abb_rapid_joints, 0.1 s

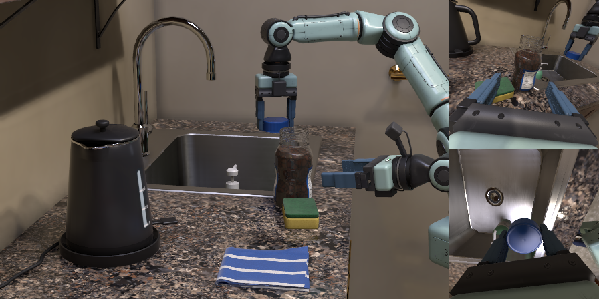R joints 120 29 106 85 -44 88 -85, 201 -537 277, 0 0 -100, -90 44 0, 65. L joints -45 28 -12 130 142 50 3, 308 -196 259, 40 -90 -17, -91 -41 0, 94. Torso joints 286. Camera 1319 860 716, -55 -79 -27, -82 57 0
T_ROB_R: MoveAbsJ [119.8,28.8,105.8,85.2,-44.3,87.5,-84.5], vmax, fine, tool0;
T_ROB_R: g_MoveTo 64.7;
T_ROB_L: MoveAbsJ [-45.0,27.6,-12.2,130.4,141.8,49.6,3.3], vmax, fine, tool0;
T_ROB_L: g_MoveTo 94.0;
Set_torso [285.7];

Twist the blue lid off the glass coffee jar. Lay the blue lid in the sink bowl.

T_ROB_R: MoveAbsJ [115.3,31.6,92.2,83.2,-45.6,80.5,-70.7], vmax, fine, tool0;
T_ROB_R: g_MoveTo 54.9;
T_ROB_L: MoveAbsJ [-45.0,27.6,-12.2,130.3,141.7,49.5,3.4], vmax, fine, tool0;
